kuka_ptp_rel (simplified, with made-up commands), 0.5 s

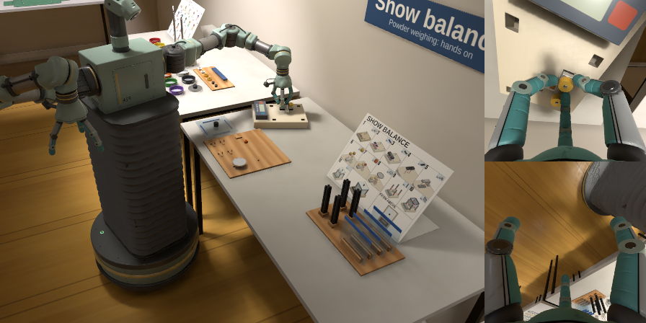R joints 125 67 -95 123 -112 134 100, 339 -328 305, 0 0 -100, 0 100 0, 142, tips 0 -82 147, 71 41 147, -71 41 147. L joints 81 107 -95 83 -109 85 145, 221 718 69, 8 2 -100, -96 -25 -8, 28, tips 0 22 147, 19 -11 147, -19 -11 146. Torso joints 283. Base. Camera 1520 -662 1029, -62 54 -58, 64 77 2

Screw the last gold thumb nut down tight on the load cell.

R: PTP_REL {A1 -0.10, A2 0.00, A3 0.00, A4 0.04, A5 -0.01, A6 -0.10, A7 0.08}
L: PTP_REL {A1 1.75, A2 -0.18, A3 -1.27, A4 -0.13, A5 -0.93, A6 0.71, A7 1.43}
L: GRIP(5.6)
L: SET_thumb({thumb_x 0.0, thumb_y -7.0, thumb_z -3.5})
L: SET_index({index_x -6.9, index_y 4.0, index_z -3.5})
L: SET_middle({middle_x 7.5, middle_y 3.8, middle_z -3.7})
